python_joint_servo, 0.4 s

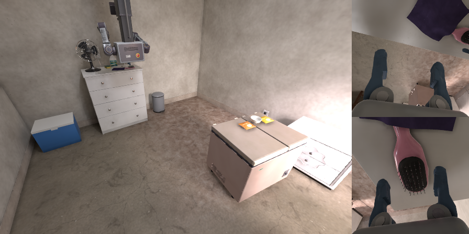R joints 127 -10 18 87 10 -39 -77, 439 -93 1016, 0 0 -100, 100 -2 0, 72. L joints 157 -1 16 96 11 -62 5, 411 148 1202, 0 0 -100, 0 -100 0, 72. Torso joints 580. Base. Camera -1865 546 1457, 72 -46 -51, -54 -84 0
right.servo_j([2.222, -0.176, 0.308, 1.526, 0.182, -0.684, -1.345])
right.gripper.move(0.072)
left.servo_j([2.748, -0.018, 0.277, 1.669, 0.192, -1.081, 0.093])
left.gripper.move(0.072)
torso.move(0.580)
base.move(0.000, 0.000, 0.000)

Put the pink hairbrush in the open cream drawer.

right.servo_j([2.163, -0.204, 0.316, 1.476, 0.193, -0.672, -1.308])
